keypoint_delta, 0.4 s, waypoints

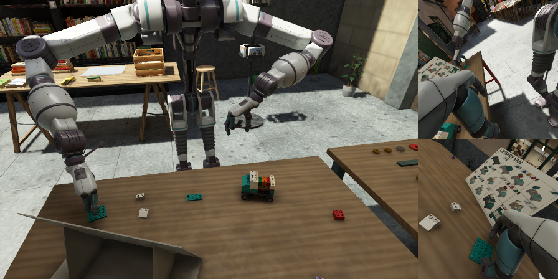R -431 679 657, 0 100 0, 45 0 -89, 34, tips 22 21 145, 22 95 147, 9 54 91. L 135 577 1045, 0 100 0, 95 0 32, 50, tips 21 -10 153, 21 -106 154, 9 -54 93. Base. Camera 723, 0 52 86, 100 1 0

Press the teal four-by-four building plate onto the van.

R500506501497500505502500495t500496499i500503499m500500502 L500500500496500499504500502t500500500i500500500m500500500 B500500500
